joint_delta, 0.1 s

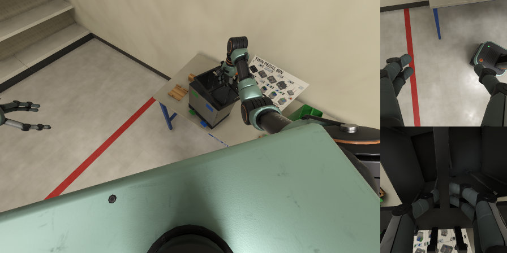R joints 38 16 65 13 -104 -23, 598 -371 321, 0 0 -100, 96 28 0, 10, tips 0 -13 145, 12 14 146, -12 14 146. L joints 23 61 76 87 -93 19, 522 507 465, 28 -45 -85, -88 -46 -4, 102, tips 0 60 146, 12 -59 147, -12 -59 147. Torso joints 942. Base. Camera 113 -16 921, 40 -12 -91, -27 -96 0

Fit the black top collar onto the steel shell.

R527475453477523433490t500522489i500482492m500482492 L499501500501501500501t500500500i500499500m500499500 B500500500
